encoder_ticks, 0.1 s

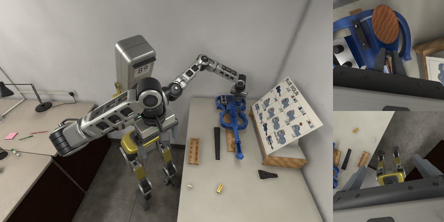R joints 130 18 -87 74 -55 114 -116, 397 -73 495, 0 0 -100, 0 -100 0, 110. L joints 51 112 -86 76 98 -58 73, 148 743 121, -7 24 -97, 96 28 0, 17. Torso joints 483. Base. Camera 704 -205 931, -65 37 -66, 56 83 -9
3532,2258,1061,2886,1420,3349,729,110,2629,3320,1071,2907,3162,1391,2873,17,483,0,0,2048

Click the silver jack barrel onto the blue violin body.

3532,2258,1061,2886,1420,3348,729,110,2627,3316,1067,2906,3161,1394,2879,0,483,0,0,2048
